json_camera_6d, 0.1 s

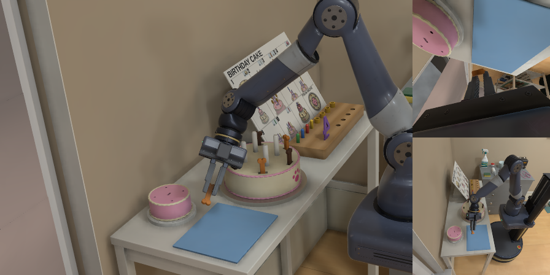R 10 128 1635, -32 94 -14, 95 32 0, 12. Base. Camera 1740, -11 -90 -41
{"arm": {"position": [0.010, 0.128, 1.635], "rotation": [-0.047, 0.132, 0.990, 0.946, 0.323, 0.002], "gripper": 0.012}, "base": [0.000, 0.000, 0.000]}

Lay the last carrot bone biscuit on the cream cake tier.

{"arm": {"position": [0.004, 0.101, 1.671], "rotation": [-0.217, -0.041, 0.975, 0.941, 0.258, 0.220], "gripper": 0.012}, "base": [0.000, 0.000, 0.000]}
